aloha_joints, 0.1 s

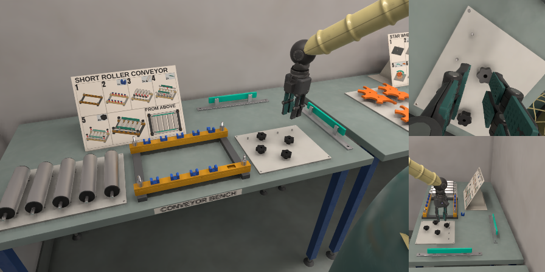R joints 140 36 16 100 -49 -54 -72, 749 -386 134, 0 0 -100, -100 -9 0, 30. Torso joints 606. Base. Camera 67 340 659, 74 -37 -56, -46 -89 -2
[2.445, 0.632, 0.281, 1.744, -0.861, -0.936, -1.255, 0.27, 0.606, 0.000, 0.000, 0.000]

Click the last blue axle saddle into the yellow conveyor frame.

[2.353, 0.571, 0.397, 1.652, -0.849, -0.980, -1.417, 0.27, 0.605, 0.000, 0.000, 0.000]
